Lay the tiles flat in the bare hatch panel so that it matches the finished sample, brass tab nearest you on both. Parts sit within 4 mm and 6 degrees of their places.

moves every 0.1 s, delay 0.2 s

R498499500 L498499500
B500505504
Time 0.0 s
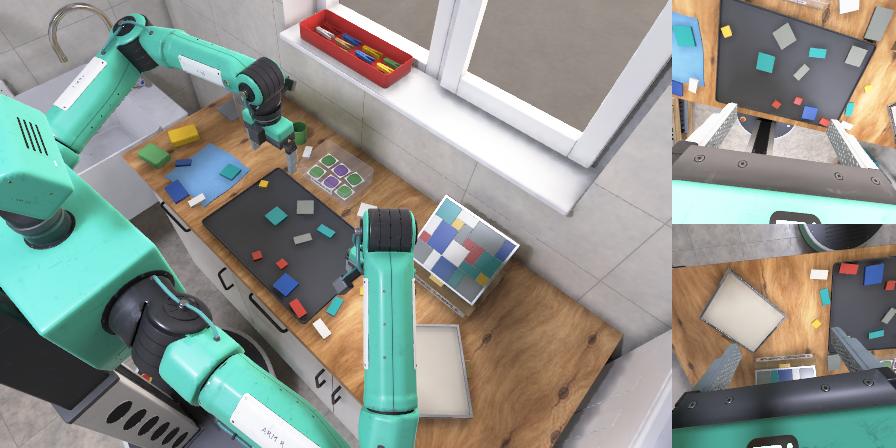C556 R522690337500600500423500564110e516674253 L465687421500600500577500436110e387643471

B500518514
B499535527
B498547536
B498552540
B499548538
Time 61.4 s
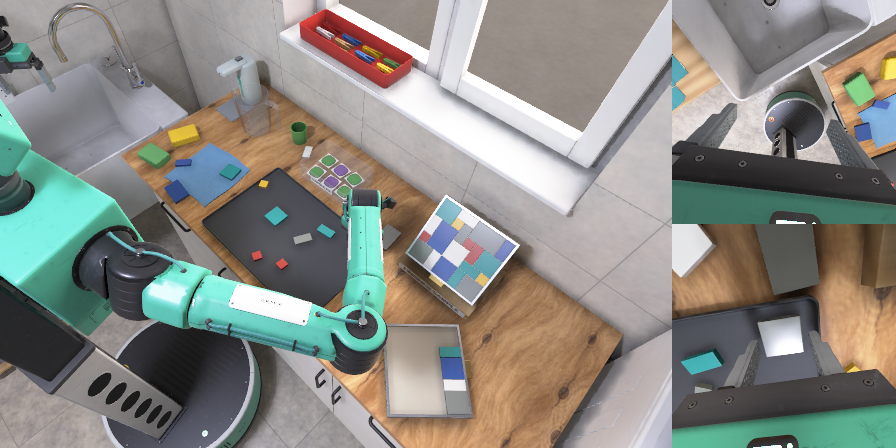C556 R519761404500600500572500431059e511687313 L288693491500600500600500509110e217675443

R499504502500501500500
R499506501
R498507501500501500500
R499506500
R499503500
hold
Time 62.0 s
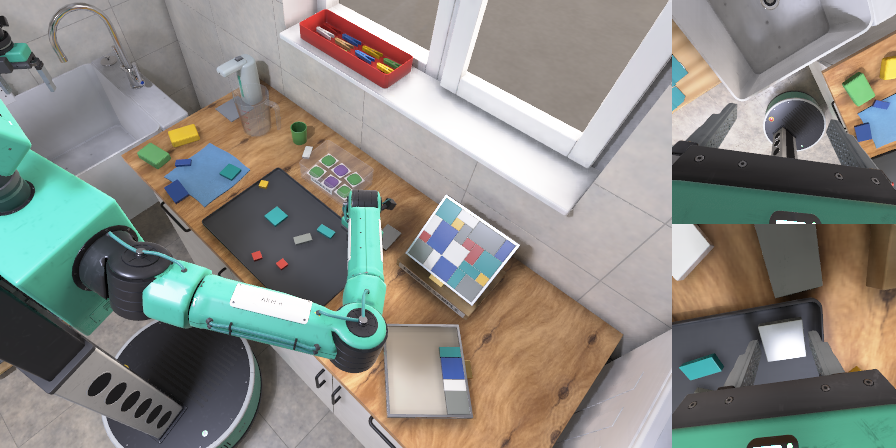C556 R519764404500600500571500430059e511688314 L288693491500600500600500509110e217675443

R499500499
R499500499500500500487
hold
hold
hold
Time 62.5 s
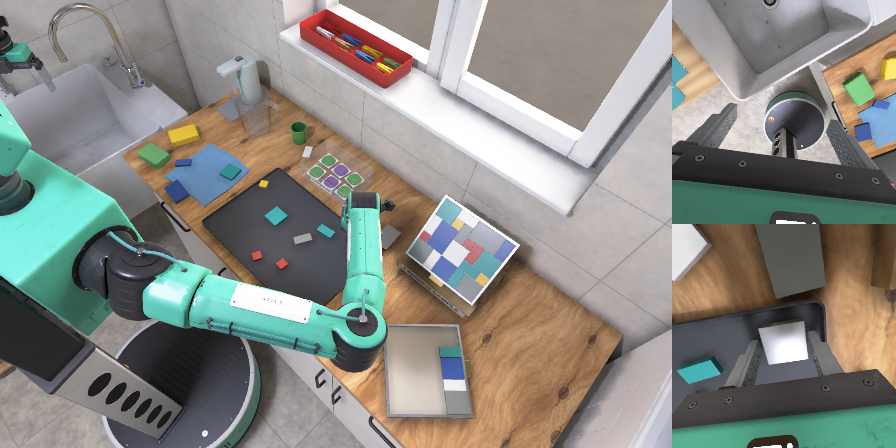C556 R519765404500600500571500430051e511688314 L288693491500600500600500509110e217675443

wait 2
R500493499
R501487497
R506479487500497500500
R512476476500493500500
R521476463500489500500
R526481456500487500500
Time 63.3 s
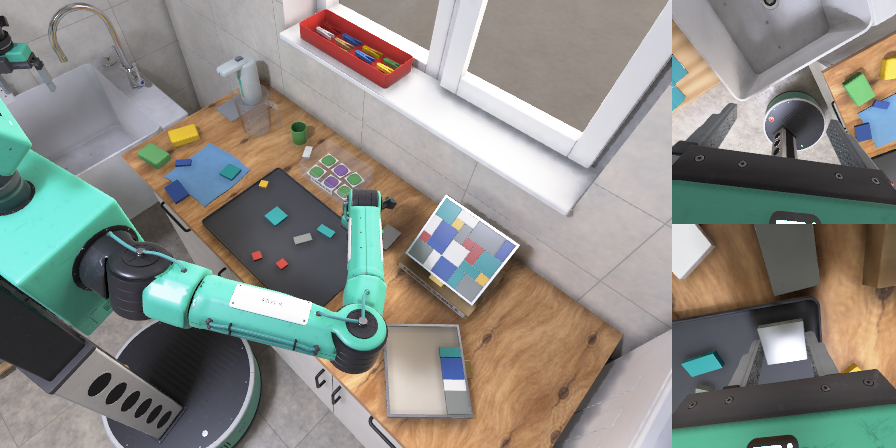C556 R520759401500600499573500432051e510685309 L288694492500600500600500509110e217675443

R530486453500485500500
R532490454500485500500
R534492454500485500500
R535493454500485500500
R535494455500485500500
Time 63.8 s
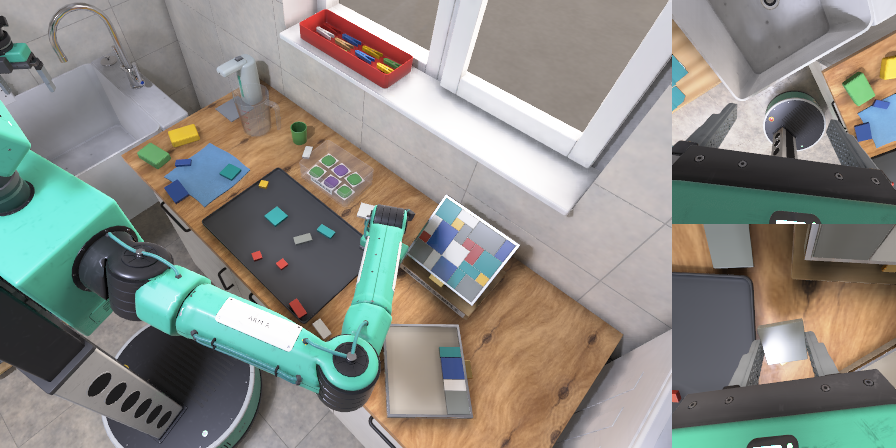C556 R535751379500600500588500452051e505677292 L288693491500600500600500509110e217675443

R537495456500485500500
R538498458500485500500
R539500459500485499500
R540502461500485499500
R541504463500485499500
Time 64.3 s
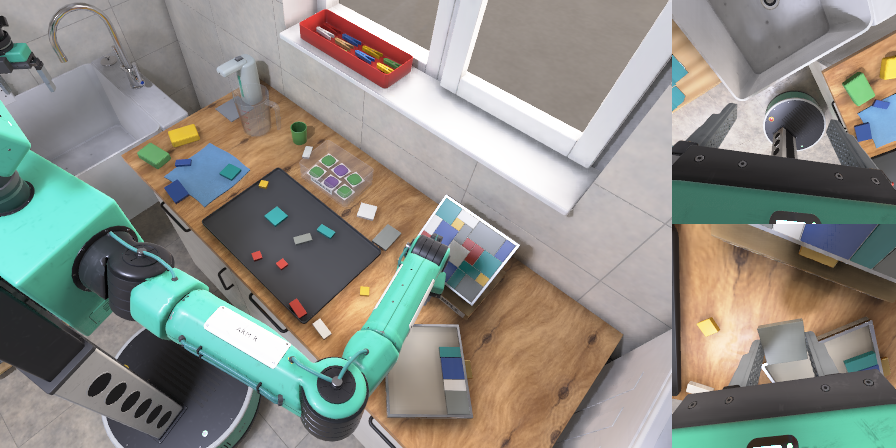C556 R554749357499600500597501477051e501672284 L288693491500600500600500509110e218675443

R536512469500488500500
R528519477499491500500
R516519487499495499500
R506515495
R500507499
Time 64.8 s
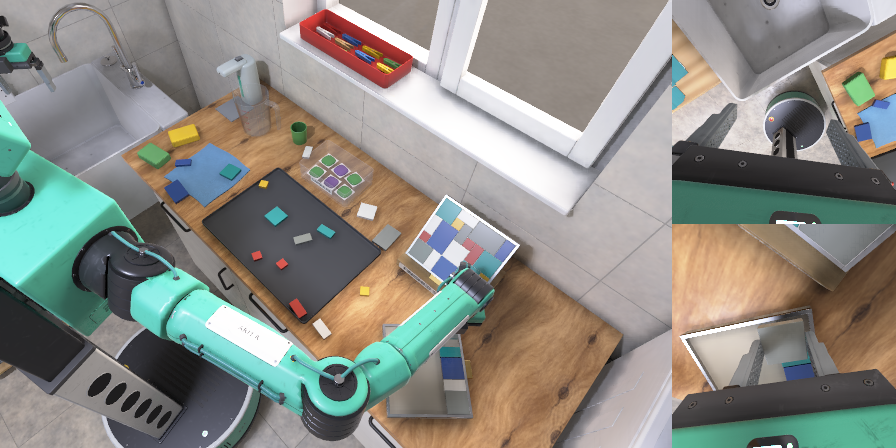C556 R573756341499600500600501499051e502675287 L288693491500600500600500509110e218675443

hold
hold
hold
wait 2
R498498501
hold
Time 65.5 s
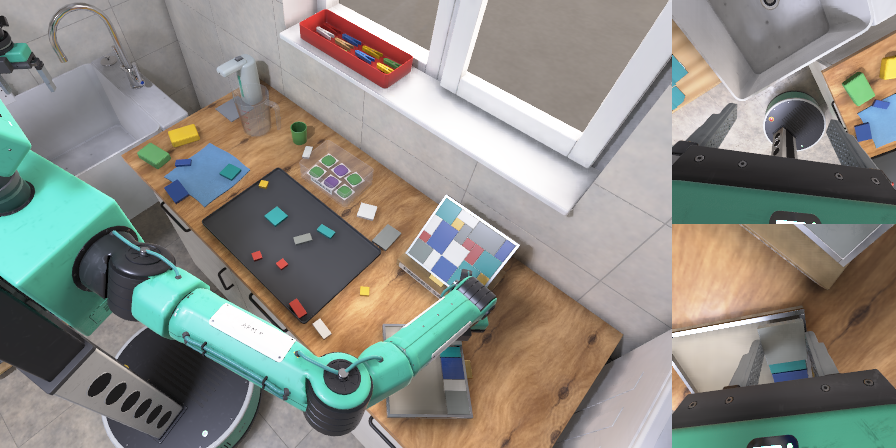C556 R573759340500600499600500499051e503675287 L288693491500600500600500509110e218675443

hold
hold
R498500499501499500500
R497501499
R497502499
hold
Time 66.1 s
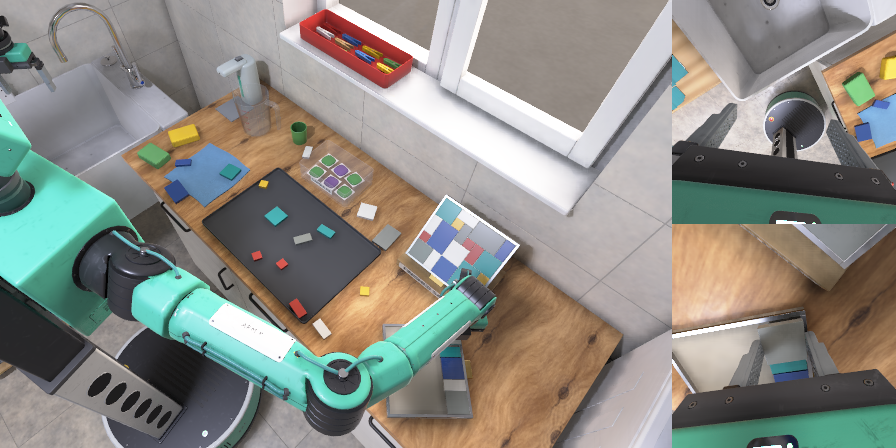C556 R573759341500600500600500500051e502675287 L288693491500600500600500509110e218675443

R499501500
R499501500
R499501499
hold
R499500498
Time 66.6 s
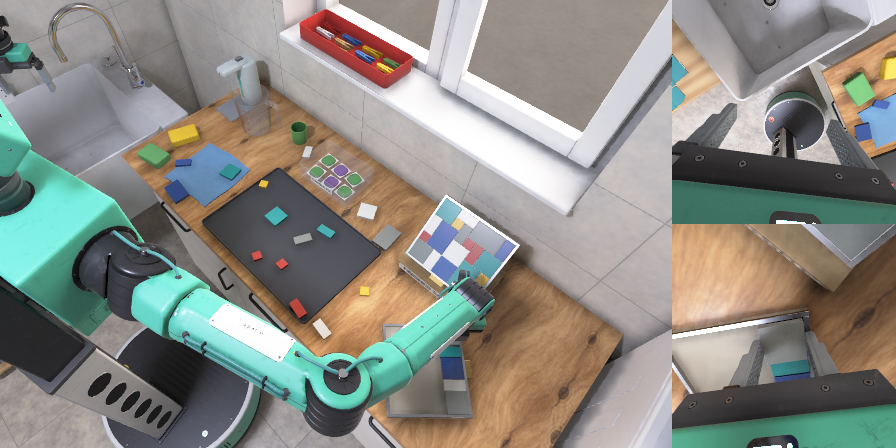C556 R573760341500600500600500500051e502675287 L288693491500600500600500509110e218675443

R499500499
R499501499
R500501500
hold
hold
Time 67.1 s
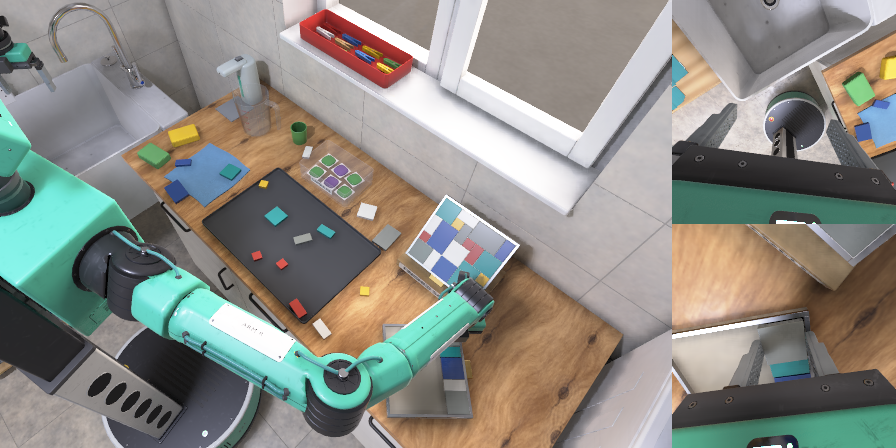C556 R573761340500600500600500500051e503675287 L288693491500600500600500509110e218675443

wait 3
R500499499
hold
R500499500
hold
hold
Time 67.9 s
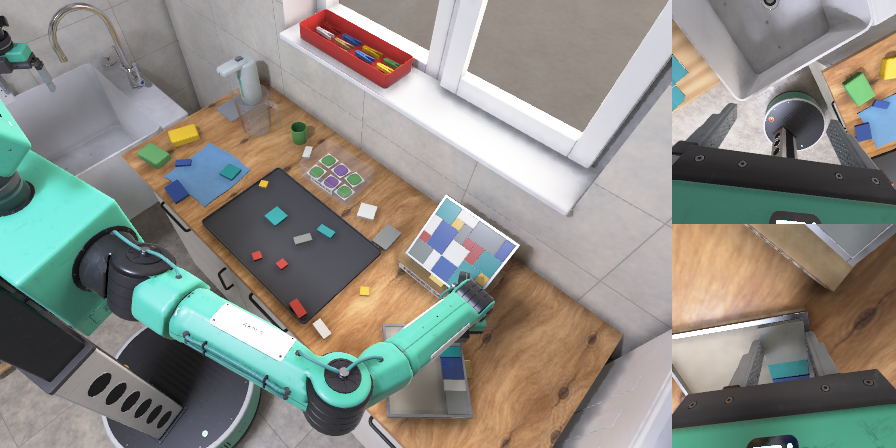C556 R573761340500600500600500500051e503676287 L288693491500600500600500509110e218675443

hold
R499499499500500500514
R499499499500500500507
hold
hold
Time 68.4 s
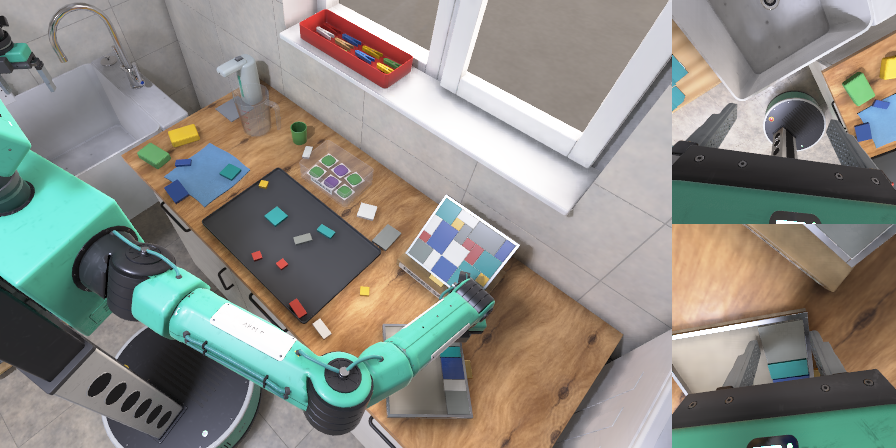C556 R573761340500600500600500500057e503676287 L288693491500600500600500509110e218675443

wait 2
R499493500
R496487501
R486480507500498500500
R474478513500497500503
R461480519500494500500
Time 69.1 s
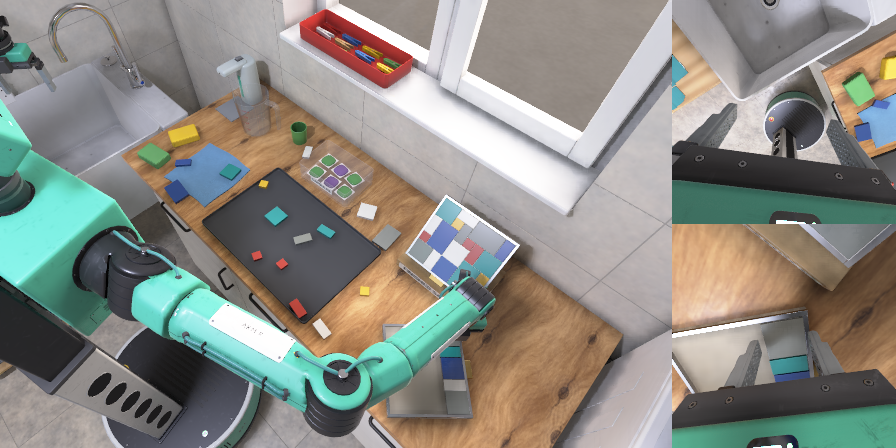C556 R571757342500600500600500501058e502674286 L289693491500600500600500509110e218675443

R453485522500491500492
R449490523500490500500
R448493523500489501496
R447495523500489501500
R447496524500489501496e498501496
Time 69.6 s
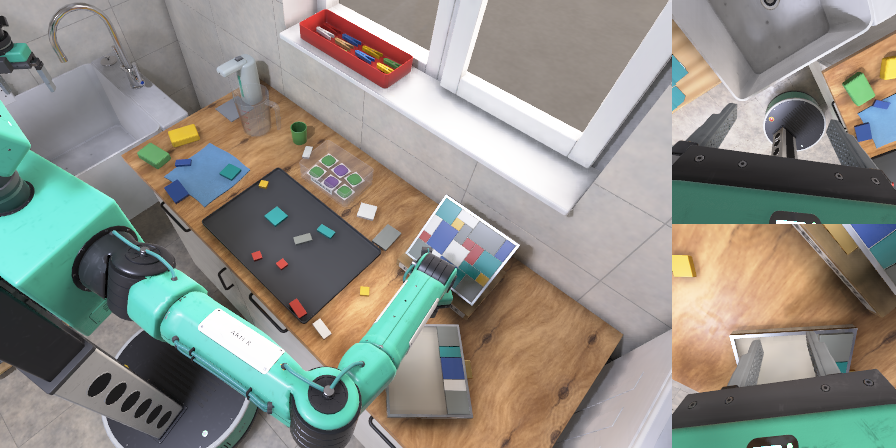C556 R548750353501600500599499516050e498669279 L288693491500600500600500509110e218675443

R448497524500489500500
R448498524500489501497
R447499524500489501500
R448499524500489501497
R448499523500489501500
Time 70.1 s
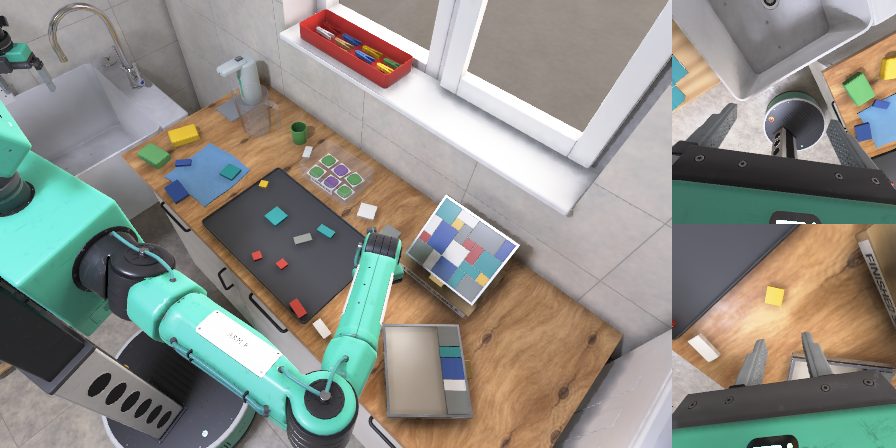C556 R521749366500600500594500535043e498669279 L288693491500600500600500509110e218675443

R448500524500489500496
R448501524501489500500
R448502524500489501500e514513525
R449503524500489501500e516515531
R449505524500489500500
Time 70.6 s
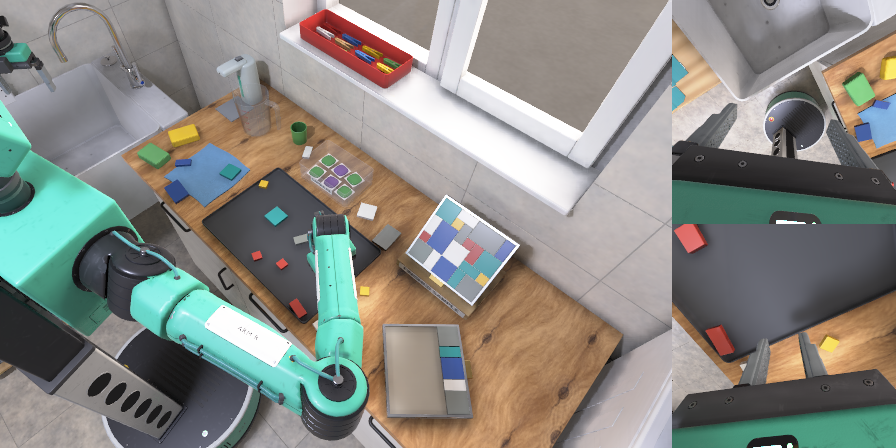C556 R494749378500600500585500553036e503675288 L288693491500600500600500509110e218674443

R449507524500490500500
R449509522500490501500
R456515520501493501500
R465519516501495500500e507521537
R479518509
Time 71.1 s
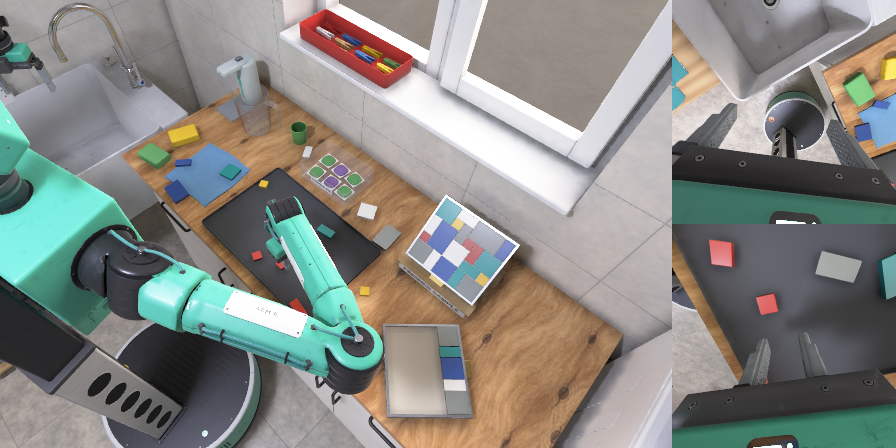C556 R469754391500600500575500566036e510687308 L288694492500600500600500509110e217674443

R492514503
R498508499
R500503498
hold
hold
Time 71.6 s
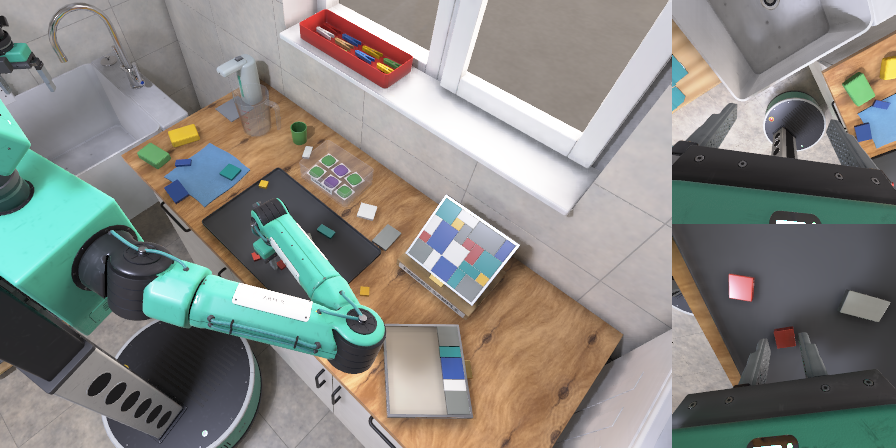C556 R463760393500600500573500568036e511691314 L288693491500600500600500509110e217674443

hold
hold
hold
R501499498
hold
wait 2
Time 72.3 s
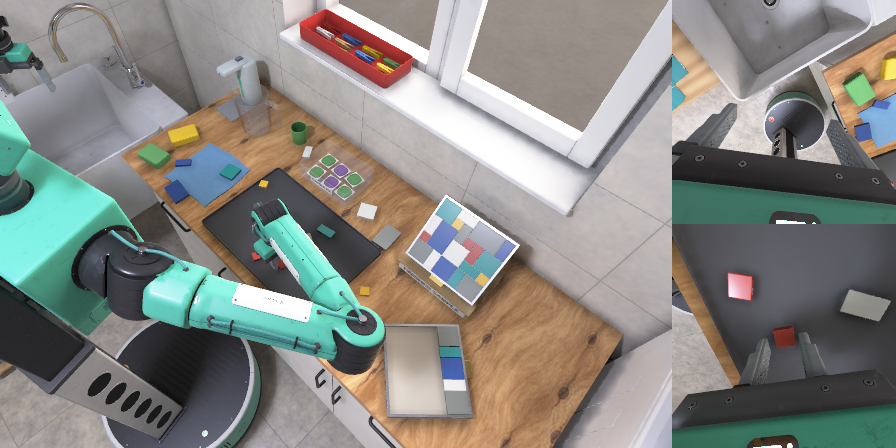C556 R464760393500600500573500568036e511691314 L288694492500600500600500509110e217674443

R500503499
R500505499
R500507500
R500507500500501500500
R500506499
R500504499
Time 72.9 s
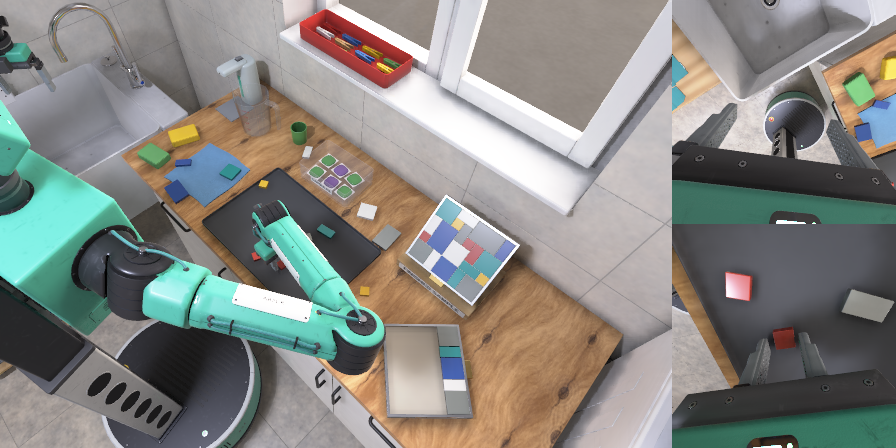C556 R464763393500600500573500568036e511692314 L288694492500600500600500509110e217674443

hold
hold
R499499499500500500484
hold
hold
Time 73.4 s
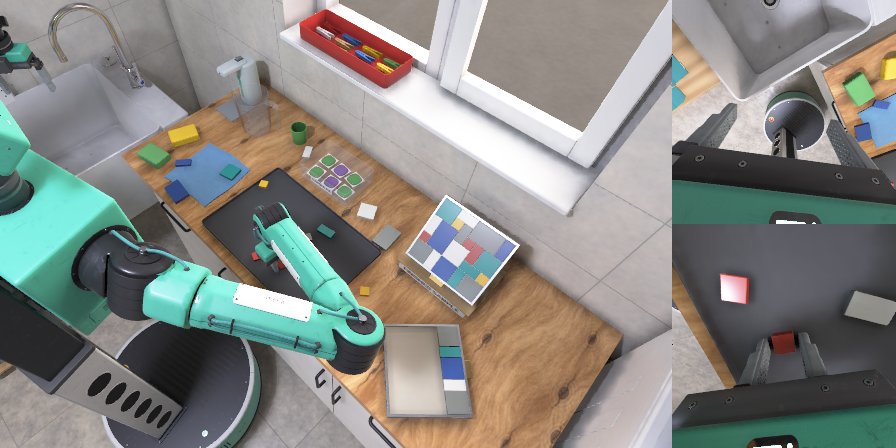C556 R464764393500600500574500567036e510692314 L288694492500600500600500509110e217674443

R500500499
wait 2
R501494498
R503487497
R512481490
R523479481500502500500
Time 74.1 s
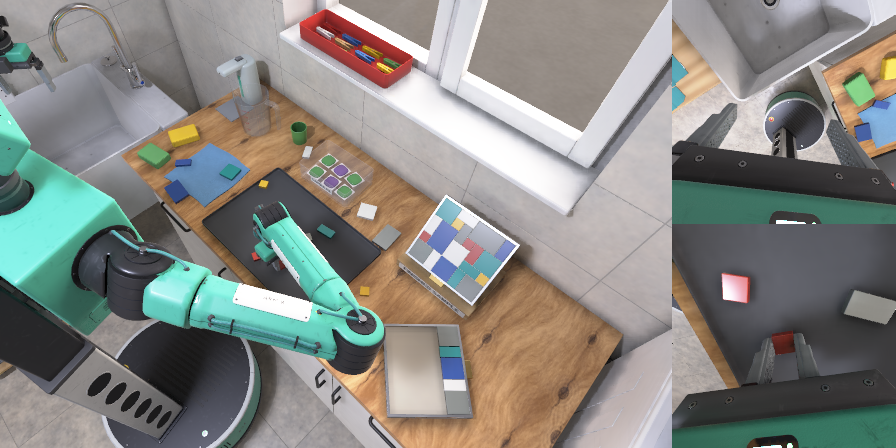C556 R464762393500600500574500567025e511691314 L288694492500600500600500509110e217674443

R534480472500505500500
R541483466500508500500
R544487463500509500500
R543490461500510500500
R544492461500510500500
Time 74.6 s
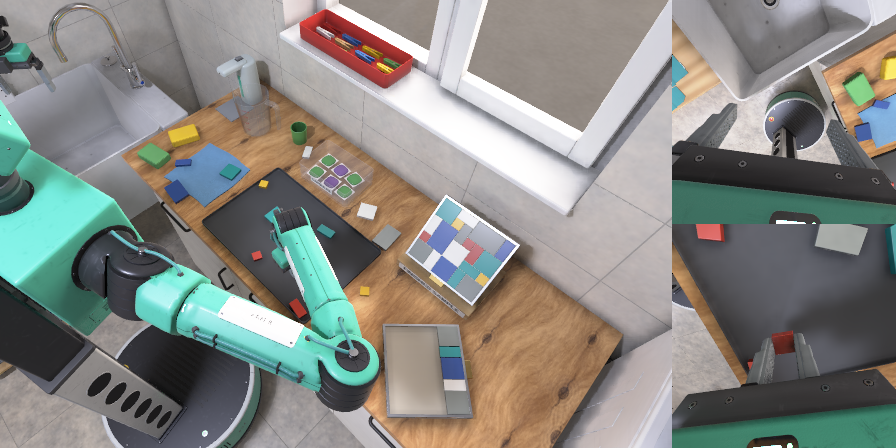C556 R482753379500600500580500560025e505677291 L288693491500600500600500509110e217674443

R543494461500510500500
R543495460500510500500
R543495459500510499500e477482472
R543496459499510499500
R543496460500510500500
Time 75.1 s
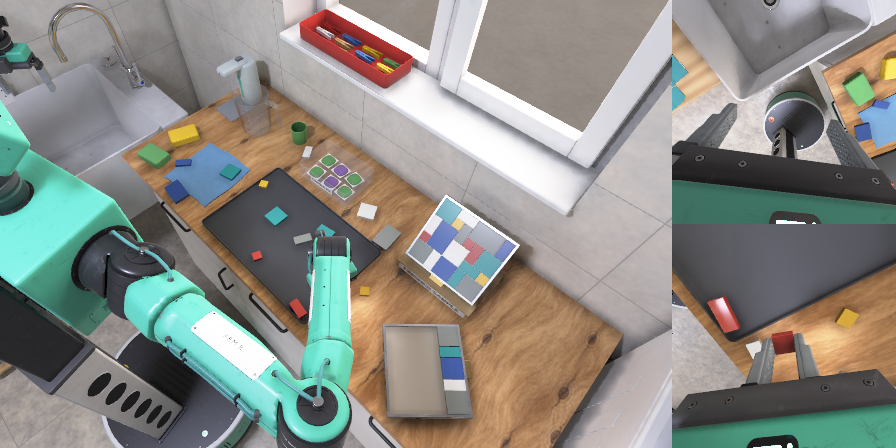C556 R504750359500600500589500545025e492664272 L288693492500600500600500509110e217674443

R542497460500510500500
R542497459500510499500
R541498459499510499500e488494489
R540499459500510500500e490497491
R540499458500511500500e492498493
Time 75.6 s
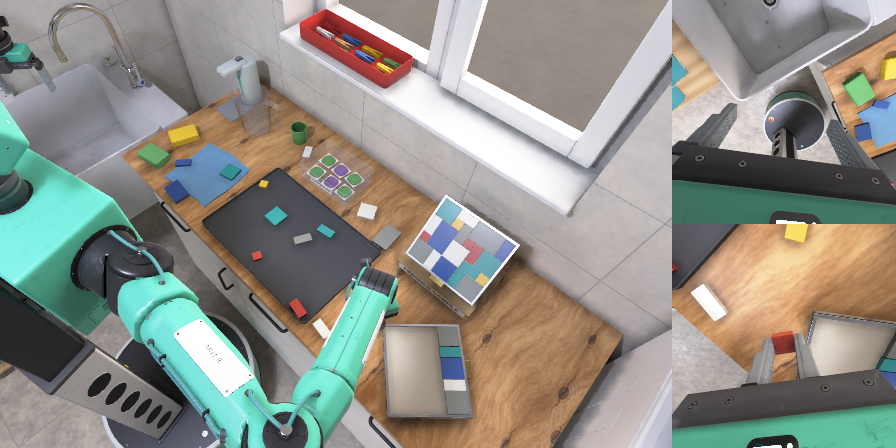C556 R526749338500600500596500528025e484658263 L288694491500600500600500509110e217674443

R540499457500510499500e495498496
R540500457499510499500e498500498
R539502457500510499500e502502501
R539505457500510499500e504504503
R537508457500509500500e506506505
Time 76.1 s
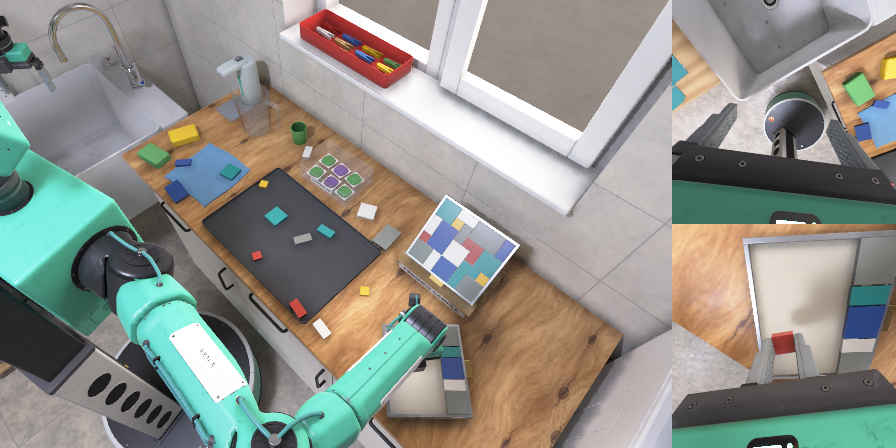C556 R547749316500600500600500509025e482658262 L288693491500600500600500509110e218674443

R532513463499506500500
R525516470499503499500
R515517482
R506514491500501499500
R500508498
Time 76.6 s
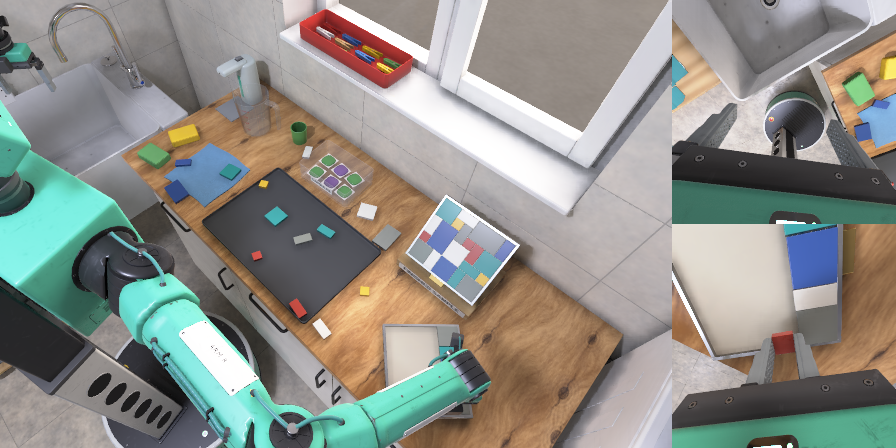C556 R563757299500600499600500500025e486661265 L289693491500600500600500509110e218675443

R498502499500500500500
hold
hold
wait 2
R499499500
hold
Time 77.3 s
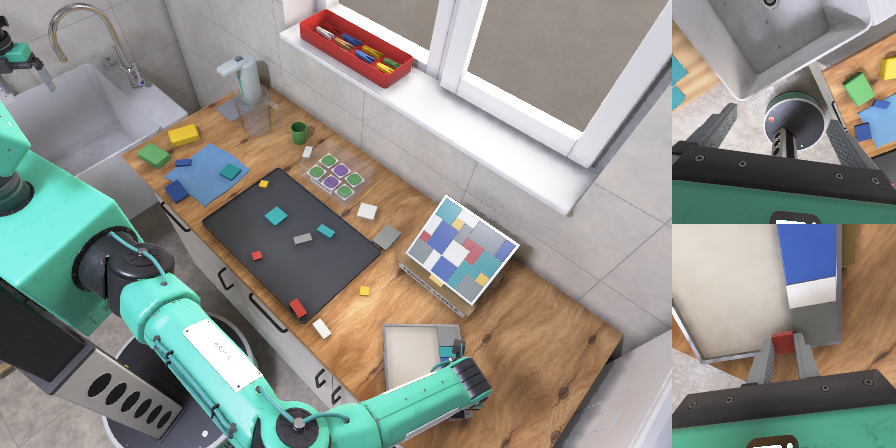C556 R563759299500600500600500500025e487662266 L288693491500600500600500509110e218675443

R498499500
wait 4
R500500499
R500501499
R499502499
R499502499
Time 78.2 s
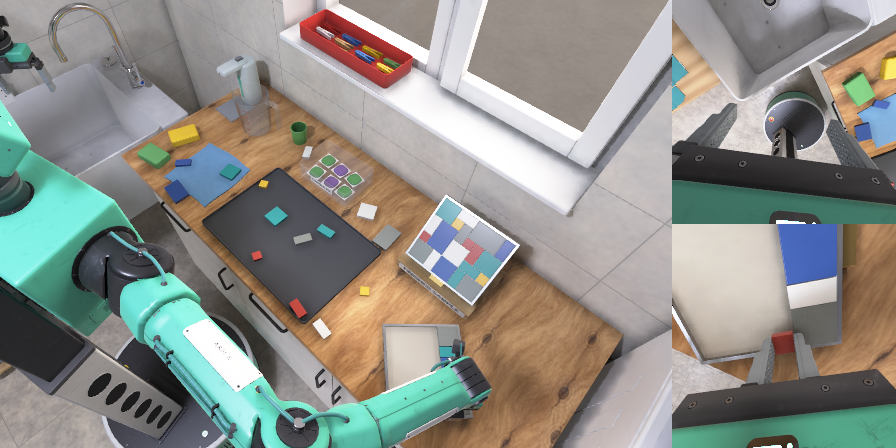C556 R563759299500600500600500500025e487662266 L288693491500600500600500509110e218675443

hold
hold
R500499499
hold
R500500499
hold
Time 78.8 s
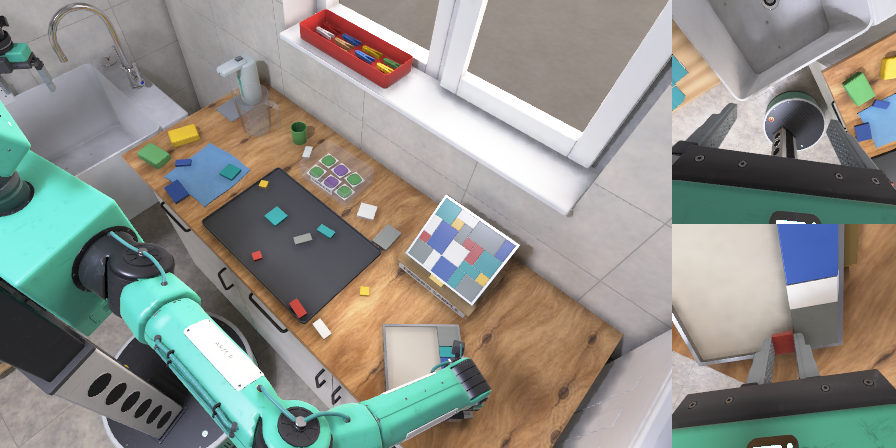C556 R563760298500600499600500500025e487662266 L288693491500600500600500509110e218675443

hold
hold
R498500500
hold
R499499499
hold
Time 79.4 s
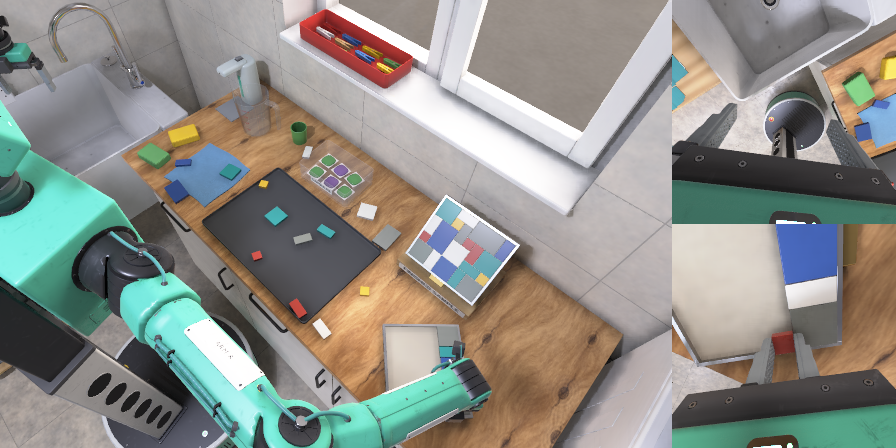C556 R563760298500600500600500499025e487662266 L288693491500600500600500509110e218675443

hold
R499499500
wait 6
R499499500500500500515
R499499500500500500507
hold
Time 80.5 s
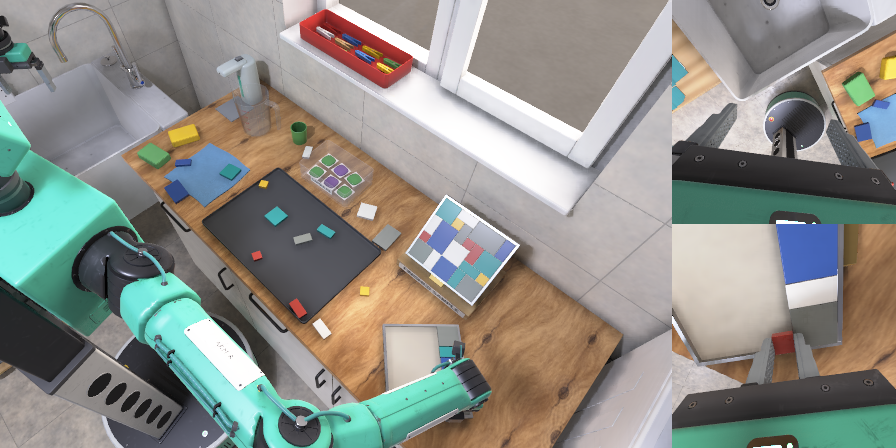C556 R563760298500600499600500499027e487662266 L288693491500600500600500509110e218675443

hold
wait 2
R499493500
R497487502
R490480511
R481478521
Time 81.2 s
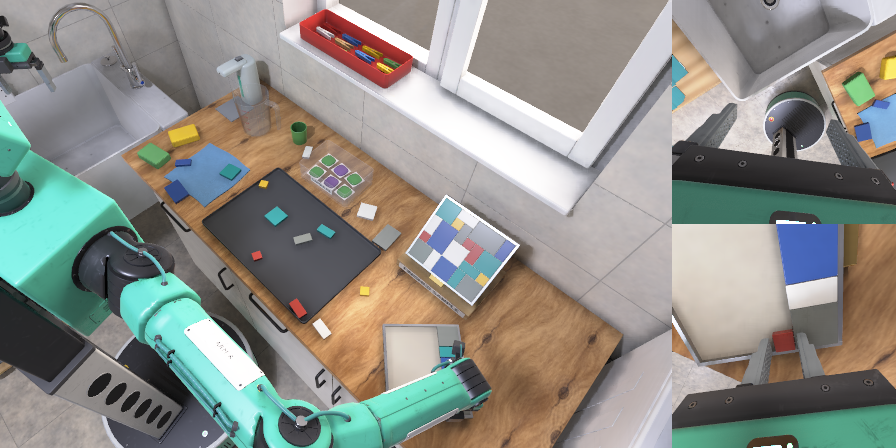C556 R563759299500600499600500500032e486661266 L288693491500600500600500509110e218675443

R473480533500499500500
R468484540500496500500
R465489543501493500500e496497497
R465492544501491500504e498501498
R465493544500490501500
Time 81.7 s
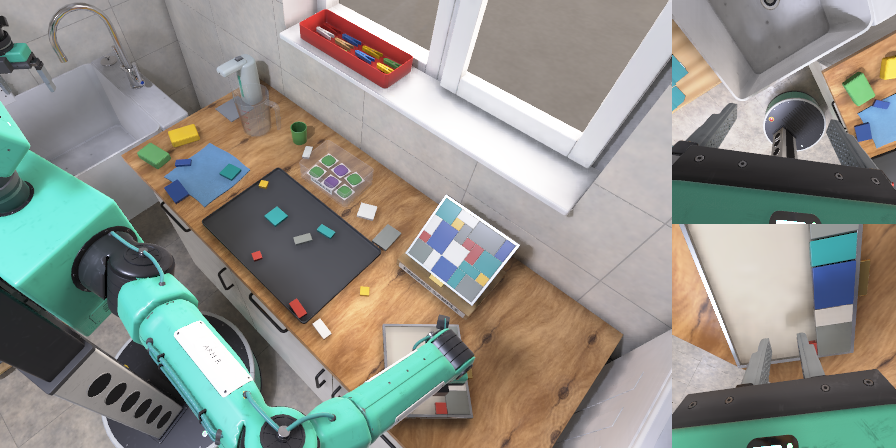C556 R551750314500600499600500503032e483657263 L288693491500600500600500509110e218675443

R465494544500489501500
R465496544500489500500
R464496544501489500500
R464496544501489501500
R464496545500489501505
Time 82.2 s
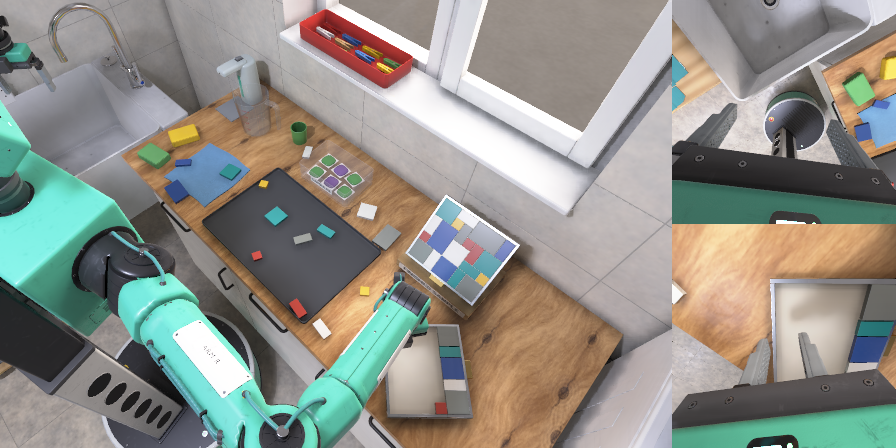C556 R533747337501600499598500522036e485659265 L288693491500600500600500509110e218675443

R465497545500489500500
R466497545501489500500
R466498545501489500500
R465499545500489501505
R466499545500489501500
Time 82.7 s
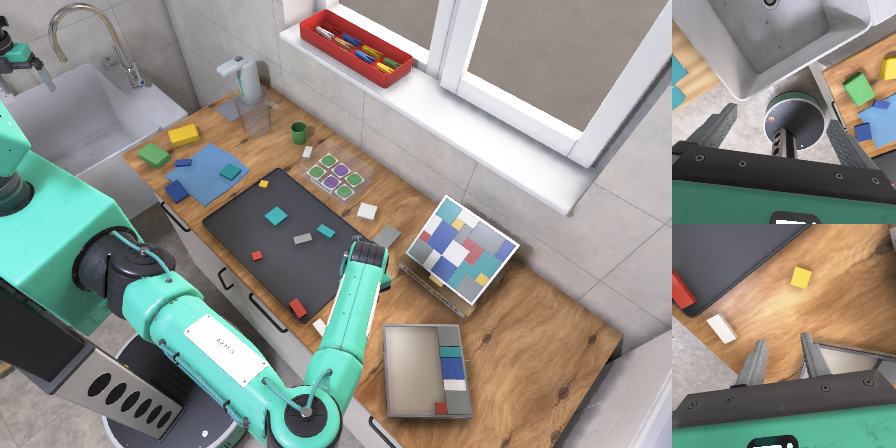C556 R515746360500600500591500541041e495666275 L288693492500600500600500509110e218675443

R467500545500489500503
R466500545500489500500
R466500545501489500500e521524545
R467500545501489500500
R468499546500489500505
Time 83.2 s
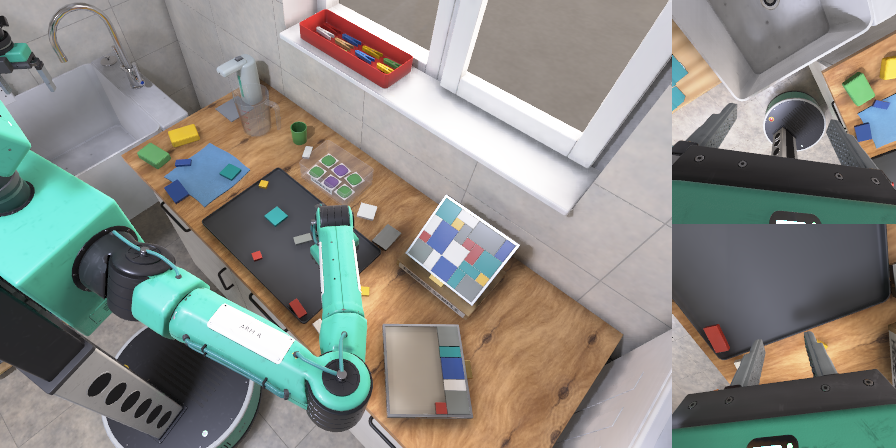C556 R498746384500600499581500558049e506679295 L288693492500600500600500509110e218675443

R467501546500489500500
R468500547500490500500
R469500547500490500500
R469500548501489500505
R470502548501489500500
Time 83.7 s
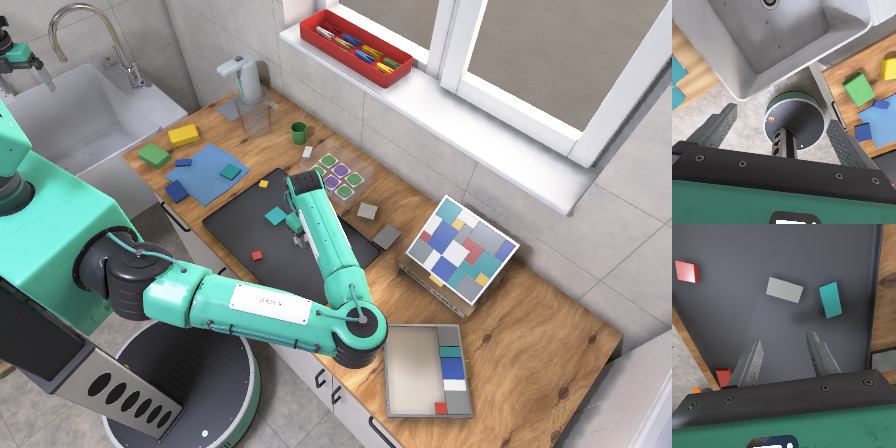C556 R481746409500600499569500572054e512690325 L288693492500600500600500509110e218675443

R471503548500489500500
R473503548500489500500
R474503549501489500500
R476503549501489500500
R478503549501489500500
